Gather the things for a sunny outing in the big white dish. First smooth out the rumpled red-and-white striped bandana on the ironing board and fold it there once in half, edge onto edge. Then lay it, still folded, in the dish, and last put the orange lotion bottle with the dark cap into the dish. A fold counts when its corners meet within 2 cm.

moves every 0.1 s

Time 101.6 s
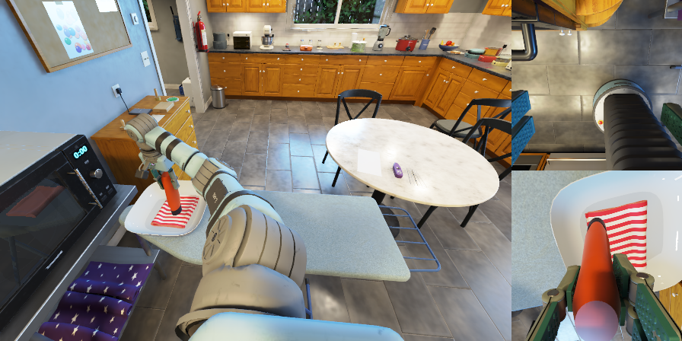C539 R425621385500599517404496526032e475582345 L363614186500600500508500600120e420576181

R481512520503482500500
R482518519503482500500
R484521517503481500500
R488520512503481499500
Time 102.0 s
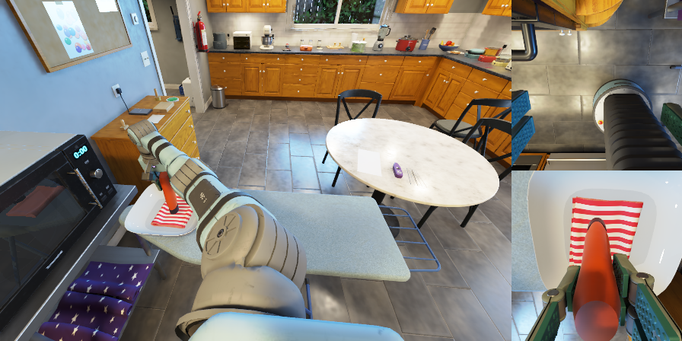C539 R418630392497598518400497500032e464580341 L363614186500600500508500600120e420576181

R491519507503482499500
R495518503502481498500
R498515501501482498500
R499513500500482499500
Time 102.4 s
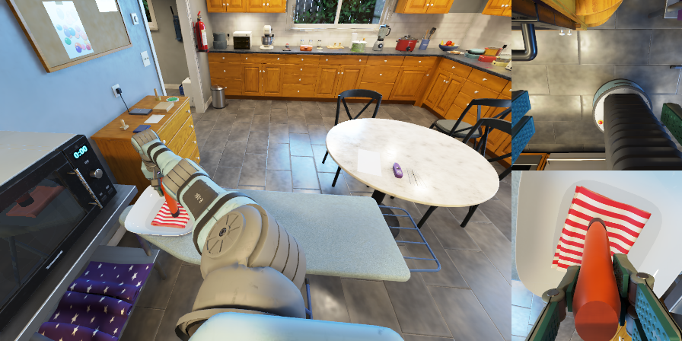C539 R416637394495598519404500474032e461579339 L363614186500600500508500600120e420575181

R500511500500483500500
R501506500500489500500
hold
R500500499500499500500
